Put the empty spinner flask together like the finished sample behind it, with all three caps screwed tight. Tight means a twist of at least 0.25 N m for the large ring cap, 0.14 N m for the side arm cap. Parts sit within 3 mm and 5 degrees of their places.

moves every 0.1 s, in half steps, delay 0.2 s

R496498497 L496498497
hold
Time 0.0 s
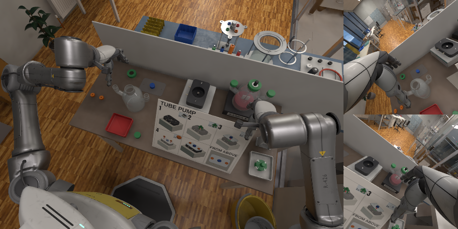C566 R566650309500600500534500594104t509490633i525612635m507613635r489613631e585639214 L443642361499600499465499406104t509510633i525388635m507387635r489387631e356635345

Lr499511501
Lr499545493
Li501500500r500564468
Lr501555443
Lr502527449
hold
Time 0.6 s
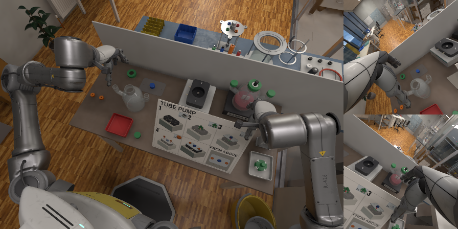C566 R566650309500600500534500594104t509490633i525612635m507613635r489613631e585639214 L443642361499600499465499406104t509510633i525388635m507387635r487443614e356635345

Lr500500492
Lr500499497
hold
Rr500489501 Lr500500499
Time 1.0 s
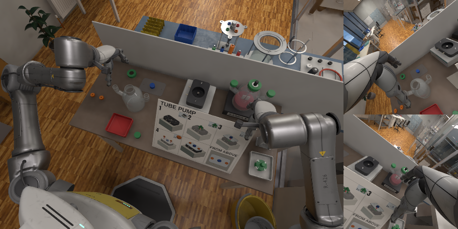C566 R566650309500600500534500594104t509490633i525612635m507613635r489613631e585639214 L443642361499600499465499406104t509510633i526388635m507387635r489456572e356635345

Rr499455493
Ri501500500r499436468
Rr500445443
Rr501474448
hold
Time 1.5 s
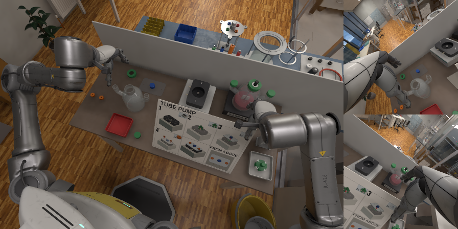C566 R566650309500600500534500594104t509490633i525612635m507613635r488557614e585639214 L443642361499600499465499406104t509510633i526388635m507387635r489457572e356635345

hold
hold
Rr500500499 B504499500
B514497500
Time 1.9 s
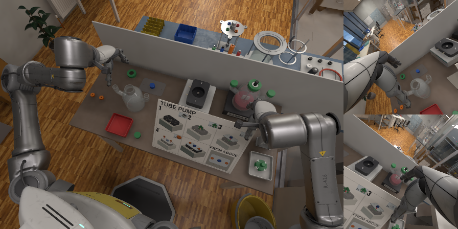C566 R566650309500600500534500594104t509490633i526612635m507613635r489544572e585638214 L443642361499600499465499406104t509510633i526388635m507387635r489457572e356635345

B525495500
B530495500
B526495500
B515497500
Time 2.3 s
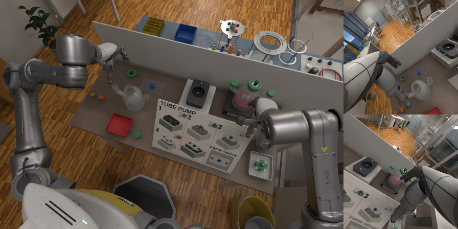C566 R571650317500600500534500594104t509490633i526612635m507613635r489544571e590639223 L448642369499600499465499406104t509510633i526388635m507387635r489457572e361635353

hold
hold
hold
hold
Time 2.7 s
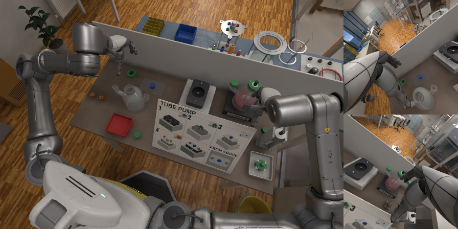C566 R572650319501600501534499594104t509490633i526612635m507613635r489544571e592638225 L449641371500600500465500406104t509510633i526388635m507387635r489457572e362635356

R504506511
hold
hold
hold
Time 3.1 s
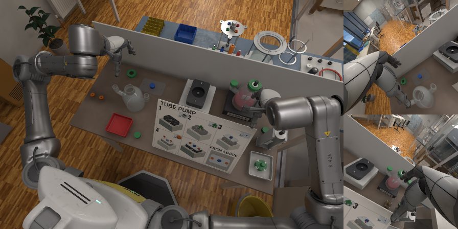C566 R573651321500600500534500594104t509490633i526612635m507613635r489544571e592639226 L450642373499600499465499406104t509510633i526388635m507387635r489457572e363635356

hold
R512500498500504500500t500503501i500499500m500499500 L494510510500506500500t500497501i500501501m500501500e484502495
R531504494500508500500t501506501i500495501m500496500 L490526524500516500500t501494501i500505501m500504500e465504490
R554508486500514500500t501509501i500492501m500492500 L481542540500528500500t501491501i500508501m500508500e450528489
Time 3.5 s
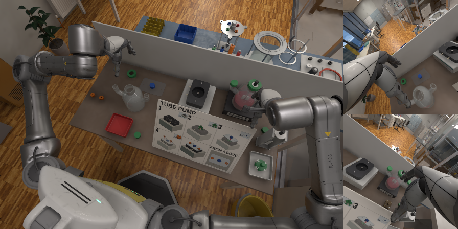C566 R573650320500600500534499594104t509490633i526612635m507613635r489544571e592639225 L450642372499600500464499407104t509510633i526388635m507387635r489457572e361635356

R573510480500520500500t502510500i500490500m500490500 L476556552499542498500t502490500i500509500m500510500
R588516476500526500500t502509500i500490500m500489500 L473568559499552498500t501492499m500511500
R593520478501528497500t501509499i500491499m500489500 L472570564501556497500t500498500i500502498m500505500e459578493
R592526476501530497500t502509500i500491500m500489500 L473570563501558497500t500498500i500498499m500504500e472576495
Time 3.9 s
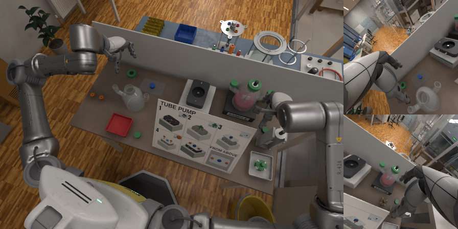C566 R587653317500600500545500589086t510501634i526602636m506604635r489544571e591638217 L447652382499600499442498418085t510499634i526399638m506396635r489457572e351644353

R589534478499530498500t502510500i500490500m500489500 L474568560501558497500i500502499
R581546480499530498500t502511500i500489500m500489500 L475568558502558499500t500496500i500500499
R570560482501528497500t502510500i500488500m500489500 L476570559502558499500t500488500i500505500m500505500r500500498
R548566487501524497500t502510500i500489500m500489500 L477574557500556500500t500499500i500501500m500501500r501500500
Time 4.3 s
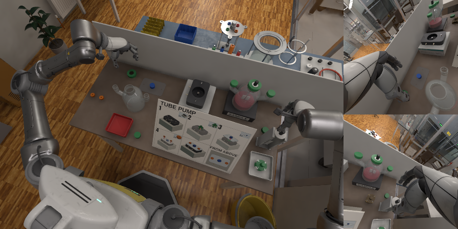C566 R607660312500600500564500577062t512512634i526590636m506590635r489544571e590637211 L442667395499600499413499451079t511496634i526400635m506402635r489457572e346658352

R523566492500518500500t501508500i500495500m500495500 L475574558500552500500t500502500i500502500
R507550496500510500500t500502500i500496500m500495500 L475576558502542499500m500498500r500500501
R499532498t500502500 L477576554502532499500
R496514497501502497500i500497500 L478578551503518501500
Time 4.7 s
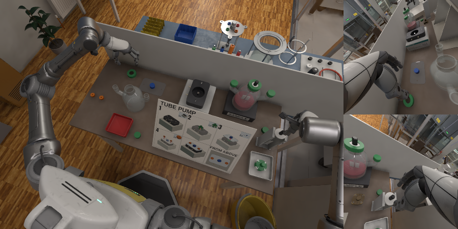C566 R616675310500600500576500565039t514523634i526579636m506579635r489544571e590638208 L437686410500600499400500493075t511495634i526403635m506403635r490457571e351666354

Rt500509499i499494499m500495499r500500498 L477578549
Rt500501500i500500499m501500500r501500500 L479582544
Ri500501500m500501500r500500501 L479584537
Rr500500501 L486580524
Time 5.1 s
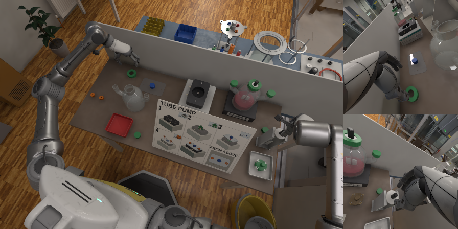C566 R616677310501600500576499565030t515528634i525573635m507574635r489544570e590638208 L433704421500600500400500501076t511495634i526403635m506403635r489457571e357673356

Rm500501500 L493570513
L496550505
L497530499
L496514497500500500500
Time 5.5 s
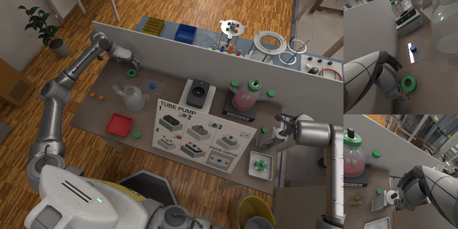C566 R616677310501600500576499565036t514525634i526576635m507577635r489544571e590638208 L431719425499600500400499501076t511495634i526403635m506403635r489457571e359680355

hold
hold
L499498498
hold
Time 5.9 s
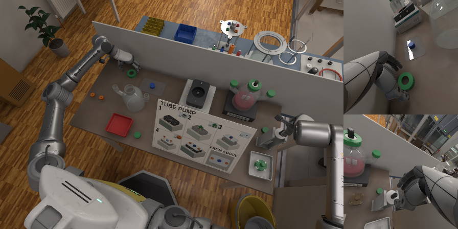C566 R616677310501600500576499565036t514525634i526576635m507576635r489544571e590638208 L431721425499600500400499501076t511495634i526403635m506403635r489457571e359681355

hold
R496496497
R496494497 L496496497
hold
R496496497
hold
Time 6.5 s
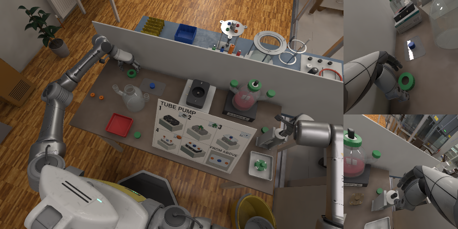C566 R616676310501600500576499565036t514525634i526576635m507576635r489544571e590638208 L431721424499600500400499501076t511495634i526403635m506403635r489457571e359681355

hold
R497504499 L500502500
R497512499 L500508500
R499522498 L503518501e510502501
R499528498 L501524502
R500528500 L500524500
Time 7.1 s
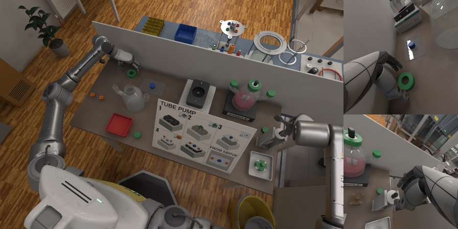C566 R616678310501600500576499565036t514525634i526576635m507576635r489544571e590638207 L431722425499600500400499501076t511495634i526403635m506403635r489457571e360681355

R501524502 L500520500
R500516500 L500512500
R499508498 L499508498
R498502497
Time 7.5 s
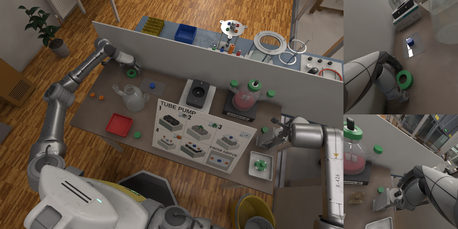C566 R616685311501600500576499565036t514525634i526576635m507576635r489544571e590640207 L432727425499600500400499501076t511495634i526403635m506403635r489457571e361683355

hold
hold
hold
Rt501503500i500497500m500497500 L498498497t500498500i500505500m500503500
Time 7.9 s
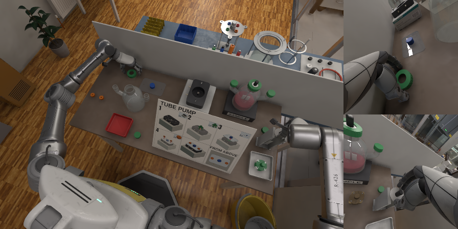C566 R616686310501600500576499565036t514525634i526576635m507576635r489544571e590640207 L432728425499600500400499501076t511495634i526403635m506403635r489457571e361683355

R497498499500502500500t501507500i500493500m500493500 Lt501494500i500508500m500507500
Rt502510500i500490500m500490500 L498498497t501491500i500511500m500510500
R497498499500498500500t502511500i500489500m500489500 Lt502490500i500511500m500511500
Rt501509500i500495500m500495500 Lt502490500i500510500m500511500
Rt500502500i500495500m500495500 Lt502491500i500505500m500505500
Rt500498500i500499500m500499500 Lt500502500i500499500
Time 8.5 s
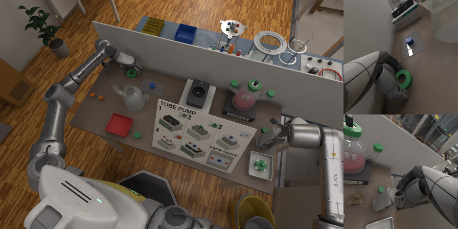C566 R616686311501600500576499565014t516535634i526565636m507565635r489544571e590640207 L432728425499600500400499501055t513486634i526415635m506414635r489457571e360683354

R498494497t501510496i499493498m499493497r500500499 L498496497t501487498i499506499m500506498r500500499
R496482497t502518494i498491497m499491496r500500497 L498484497t502472494i498514498m500513496r500500497
R496462497t501513496i499494498m500494497 L496466497500498500500t504460489i498520496m500519494
R498430497t501513496i499493497m500493497r500500497 L492442493500486500500t503462489i498520496r500500497
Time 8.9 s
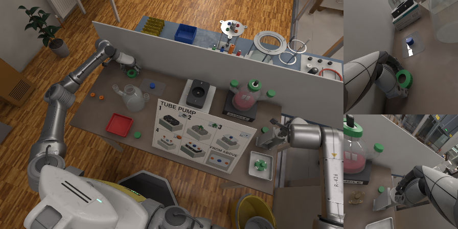C566 R616685310501600500576500565009t516538633i525562635m506563635r489544571e590639207 L432728425499600500400499501051t513484634i526417635m506417635r489457571e360683354

R498402497t501515495i499493497m500491496r500500497 L483424486500474500500t503461489i498523495m500521494r500500497
R496388497t501517494i498493497m499490495r500500497 L475422475500468500500t503463490i498522495m499520494r500500497
R495388498t501519492i498493497m499489494r500500497 L466430468500466500500t503466491i498521496m499519495r500500497
R496390500t501520492m500488494r500501497 L462440464499466498500t502469493i498517497m499516496r500499497
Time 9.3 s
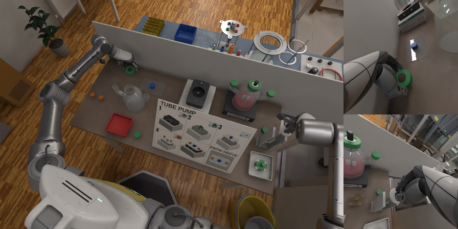C566 R617669310501600500576499565006t517539633i526559634m506563635r489544567e590637210 L430715423499600500401499488049t513483634i526417635m507418635r489457567e351678353

R496390500t501520492i498492497r500501497 L460446461499464498500t502473494i498515497m500513496r500499497
R492392502t501520492r500501497 L458452462499464498500t501476495i498513498m500512497r500499497e439472468
R482402505t501520492r500501497 L457454464499466498500t501479496i499512498m500511497r500499497
R452436525t500519492i499492497 L453460462500466500500t501480496m500510497
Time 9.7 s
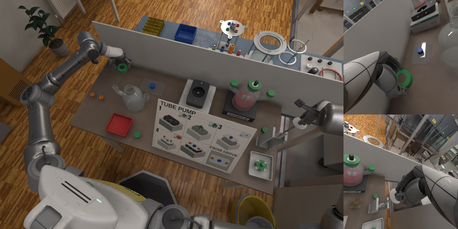C566 R616645310500600500576500565006t517540633i525560634m507563635r489545563e591635220 L422702416499600500408499462050t513484634i526418635m506418635r489456563e336673346

R422470546t500518493i499493497r500501499 L452462460500464500500t501479496r500499499
R406486557499502498500t500517493r500501499 L453462462497464499500t501476496i498513498m500512497r500498499
R401488556t500517494m499489495e487480567 L453462462497464499500t502472495i498515498m500513497
R400488551t500517494i498494498e481466556 L452462460500466500500t502470494i498516497m500514496
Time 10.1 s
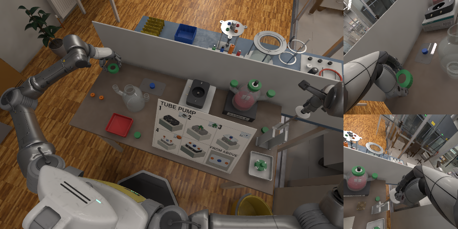C566 R602633319501600500576499565006t517540633i525559634m507563635r489546560e590632233 L411692407500600500423500436050t513484634i526418635m507418635r489454561e324666338

R399488545t500517494e478460551 L452462456500466500500t502469493
R399490541t499517494e476460552 L451460454498464501500t502470494
R400492542501502502500t499516494e472456552 L451462454498464501500t502471494i498515497
R400492542t499516494e468450553 L450462452500466500500t502471494
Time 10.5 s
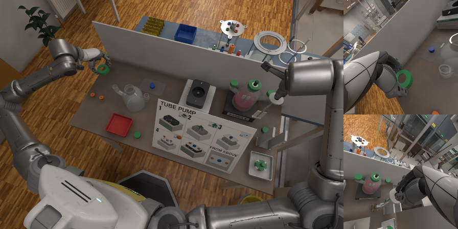C566 R583632329501600500577499564006t517540633i525560634m506563635r489546560e586624244 L402685400500600500441500419050t513484634i526418636m507418635r489453560e314658328

R399490541t499516494e462446551 L449464450498466501500t502472494i498514497m499513496
R399490536500500500500t499515494e456444548 L452466451498468501500t502473495m499512497
R399490533t499515494i499494498e452448550 L457470455498472501500t502473495
R400490535t498515494e449450552 L468476467500482500500t502473495m500512497
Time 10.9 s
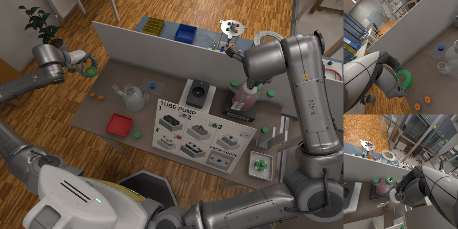C566 R558630340501600499578499563006t517540633i525560634m506563635r489546560e578612254 L389677389500600500467500406050t513484634i526418635m506419635r489453560e306645316

R399494536501502502500t498516494e442450553 L481482478500490500500t502473495
R399494536t498517494e439456555 L491492489498494501500t502473495
R398494534t498517494e436458554 Lt502473495
R399494529t498517494e433460552 Lt502473495
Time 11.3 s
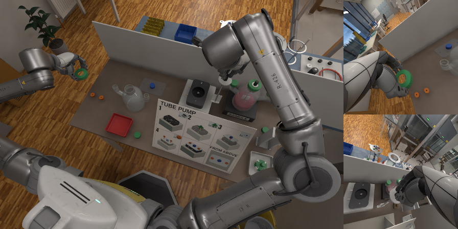C566 R539629347501600499578500562006t517540633i525560635m506563635r489546560e565601266 L385673384500600500476500403050t513484634i526418635m506419635r489453560e304638309

R399494524t498516494e430468551 Lt502473495
R396494524503502501500t498516494e421466547 L502496495t502473495
R397494525t498516494e416470547 Lt502473495
R396494526t498515494e416480554 Lt502473495
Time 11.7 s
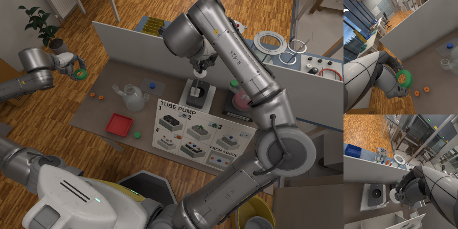C566 R513628356501600500579500562006t517540633i525560635m506563635r489546560e550593276 L384673384499600499477499403050t513484634i526418635m506419635r489453560e304638309

R395498525500502500500t497515494e415488552 Lt502473495
R394502523t497515494e406482541 Lt502473495
R394506520t497515494e403486536 Lt502473495
R393500518t497516494e404496538 Lt502473495
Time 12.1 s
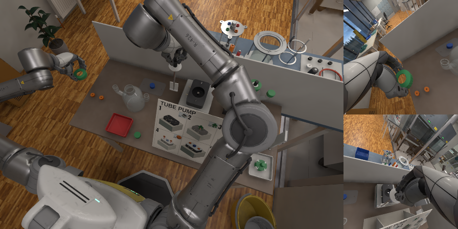C566 R490628362501600499580499560006t517540633i525560635m506563635r489546560e531588286 L384673384499600499477499403050t513484634i526418635m506419635r489453560e304638309

R393498518t497516494e402504539 Lt502473495
R394502516501502502500t497516494 Lt502473495
R397508512t497516494 Lt502473495
R397514509t497516494 Lt502473495
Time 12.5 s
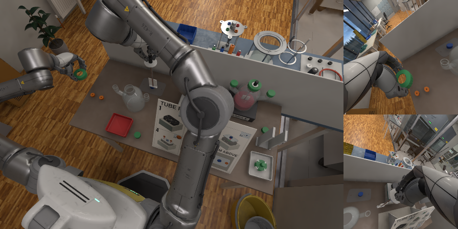C566 R466629367501600499580500560006t517540633i525560635m506563635r489546560e509588294 L384673384499600499477499403050t513484634i526418635m506419635r489453560e304638310

R401520507t497516494 Lt502473495
R420532504t497516494 Lt502473495
R443542500t496516494 Lt502473495
R473540497t496516494 Lt502473495
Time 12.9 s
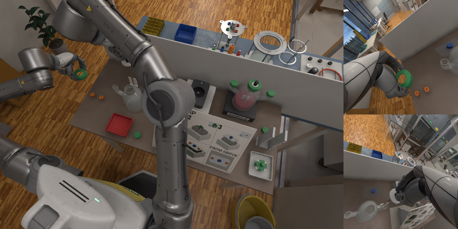C566 R447633370501600499580500560006t517540633i525560635m506563635r489546560e490592299 L384673384499600499477499403050t513484634i526418635m506419635r489453560e304638310

R495528496t496516494 Lt502473495
R504512495t496516494 Lt502473495
R503502496t496516494 Lt502473495
Rt496516494 Lt502473495
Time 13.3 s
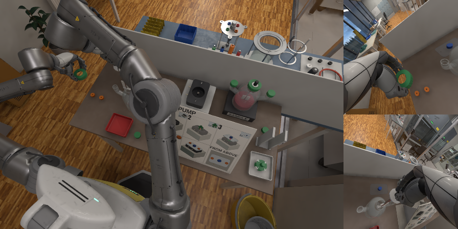C566 R441641370501600500580500560006t517540633i525560635m506563635r489546560e489595301 L385673384499600499477499403050t513484634i526418635m506419635r489453560e304638310

Rt496516494 Lt502473495
Rt496516494 Lt502473495
Rt495516494 Lt502473495
R504498495t495516494 Lt502473495
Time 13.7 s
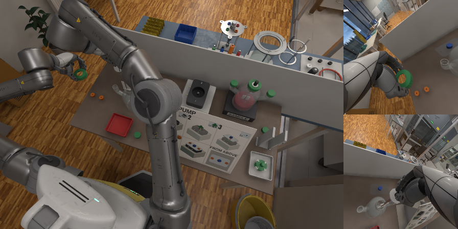C566 R441641370501600500580500560006t517540633i525560635m506563635r489546560e489595301 L384673384499600499477499403050t513484634i526418635m506419635r489453560e304638310

R506498494t495516494 L503496496t502473495
Rt495516494 Lt502473495
Rt495516494 Lt502473495
R503498496t495516494 L503498496t502473495
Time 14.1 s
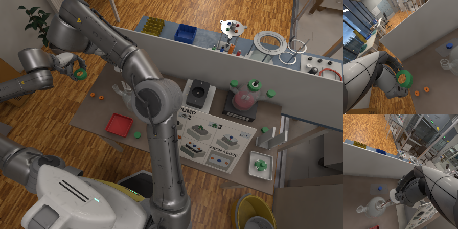C566 R442641370501600500580500560006t517540633i525560635m506563635r489546560e489595301 L384673384499600499477499403050t513484634i526418635m506419635r489453560e304638310

Rt495516494 Lt502473495
Rt495516494 Lt502473495
R504498500t495516494 Lt502473495
R506500503t494516494 Lt502473495
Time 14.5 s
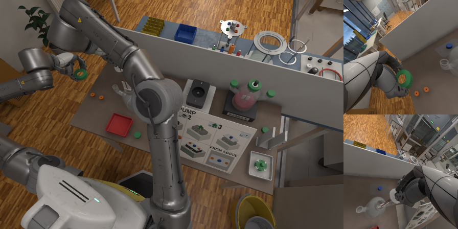C566 R442641370501600500580500560006t517540633i525560635m506563635r489546560e490595301 L385673384499600499477499403050t513484634i526418635m506419635r489453560e305638310

R506502503t494516494 Lt502473495
R506502503t494516494 Lt502473495
R506502503t494516494 Lt502473495
R505502502t494516494 Lt502473495
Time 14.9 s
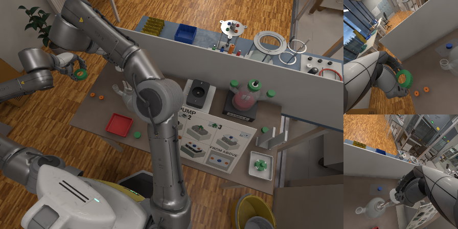C566 R443642371501600499580500560006t517540633i525560635m506563635r489546560e490595301 L385673384499600499477499403050t513484634i526418635m506419635r489453560e305638310

R503504498t494516494 Lt502473495
R503504496t494516494 Lt502473495
R503506496t494516494 Lt502473495
R503506496t493516494 Lt502473495
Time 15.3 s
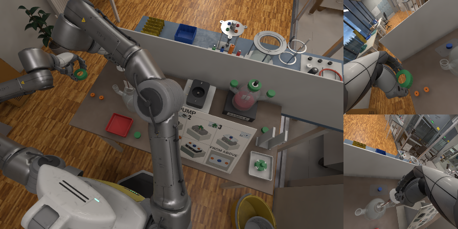C566 R443643372501600500580500560006t517540633i525560635m506563635r489546560e490596302 L385673384499600499477499403050t513484634i526418635m506419635r489453560e305638310

R503506496t493516494 Lt502473495
R502506495t493516494 Lt502473495
Rt493516494 Lt502473495
Rt493516494 Lt502473495
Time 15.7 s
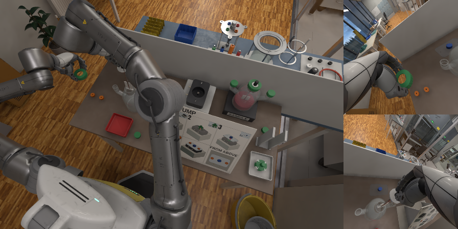C566 R443645372501600500580500560006t517540633i525560635m506563635r489546560e491596302 L385673384499600499477499403050t513484634i526418635m506419635r489453560e305638310

R501498497t493516494m500489494 Lt502473495
Rt493516494i499495498 Lt502473495
Rt493516494 Lt502473495
Rt493516494 Lt502473495
R503504496t493516494 Lt502473495
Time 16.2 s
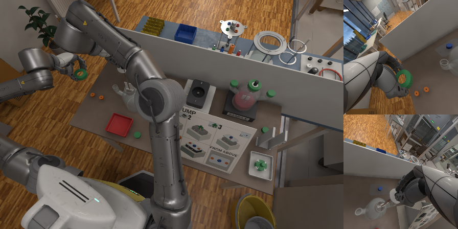C566 R443645372501600500580500560006t517540633i525560634m507563635r489546560e491597302 L385673384499600499477499403050t513484634i526418635m506419635r489453560e305638310

R502514495t493516493 Lt502473495
R500534496t493517493 Lt502473495
R501554493t492517493 Lt502473495
R500568491t493518493i499494498m499488494 Lt502473495
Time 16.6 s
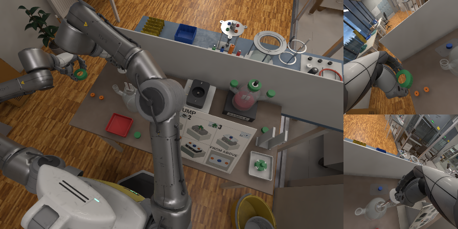C566 R443649372501600500580500560006t517539633i526560634m507563635r489546560e491598303 L385673384499600499477499403050t513484634i526418635m506419635r489453560e305638310

R498570492502500499500t493519492i498493497m499487494 Lt502473495
R495570491503500496500t493519492 Lt502473495
R492570491504500495500t493519492 Lt502473495
R492562491504500495500t493519492 Lt502473495
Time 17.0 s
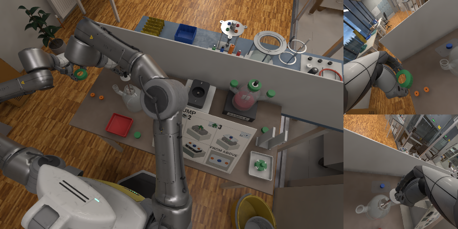C566 R443665371502600501580498560006t517540633i525559634m507563635r489546560e493603307 L385673384499600499477499403050t513484634i526418635m506419635r489453560e305638310

R495554491504500495500t493520492 Lt502473495
R498542492503500498500t493520492 Lt502473495
R502530495t492520492 Lt502473495
R503520496t492520492 Lt501473495
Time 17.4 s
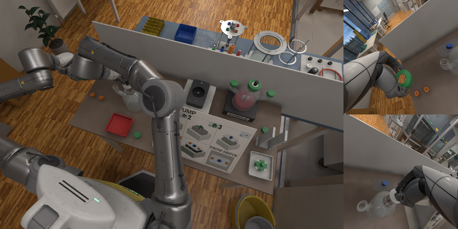C566 R441677370505600504580494560006t517540633i525560634m506563635r489546560e491608309 L385673384499600499477499403050t513484634i526418635m506419635r489453560e305638310

R503516496t492519492 Lt501473495
R501512497t492519492 Lt501473495
R502506499t492519492 Lt501473495
R502502499t492519492 Lt501472495
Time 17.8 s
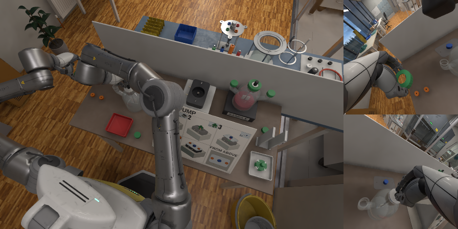C566 R441681370505600504580494560006t517540633i525560634m506563635r489546560e491610310 L385673384499600499477499403050t513484634i526418635m506419635r489453560e305638310

Rt492520492i499494498 Lt501472495
Rt492520492 Lt501472495
Rt492520492 Lt501472494
R501498497t492520492 Lt501472494
Rt491520492 Lt501472494
Rt491520492m500487493 Lt501472494
